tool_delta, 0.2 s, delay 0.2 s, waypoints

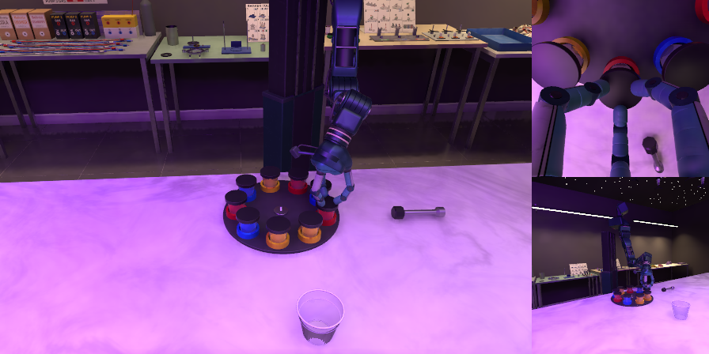R 160 590 821, 0 100 -2, 72 1 69, 29, tips 0 -23 152, 20 11 151, -20 11 152. Base. Camera 671, 0 54 84, 100 0 0

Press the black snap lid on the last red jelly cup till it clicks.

R500500505498501500497t500502499i498499499m503498499 B501500500
